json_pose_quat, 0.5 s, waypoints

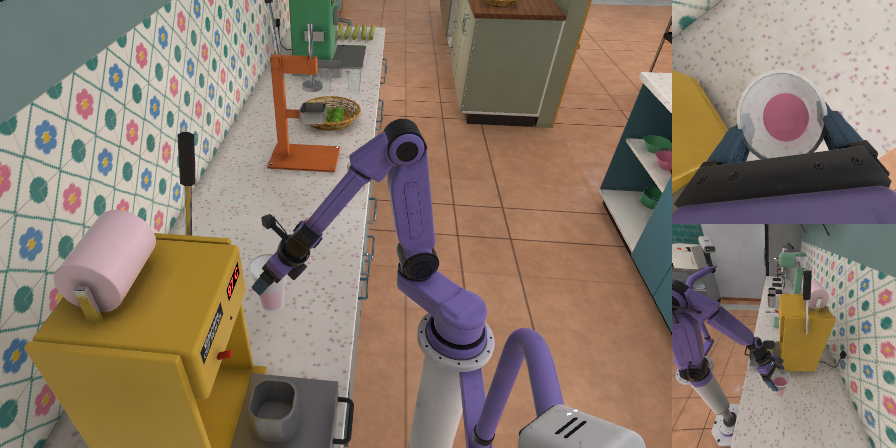R 430 -94 174, 48 -24 -84, -44 -90 0, 83. Camera 183 702 995, 9 -77 -63, -99 -11 0
{"arm": {"position": [0.430, -0.094, 0.174], "rotation": [0.065, 0.936, -0.216, 0.272], "gripper": 0.083}}

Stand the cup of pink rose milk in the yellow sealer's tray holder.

{"arm": {"position": [0.343, 0.078, 0.233], "rotation": [-0.010, 0.960, 0.032, 0.277], "gripper": 0.076}}
